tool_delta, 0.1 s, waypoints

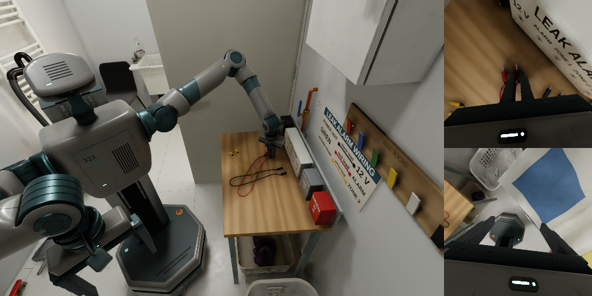R -267 499 171, 0 100 0, -76 0 -65, 128. L 217 828 848, 12 98 17, 82 0 -57, 12. Base. Camera 848, -5 66 75, 100 8 0

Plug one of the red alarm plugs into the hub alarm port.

R500501500500500500500 L504501488499500506488
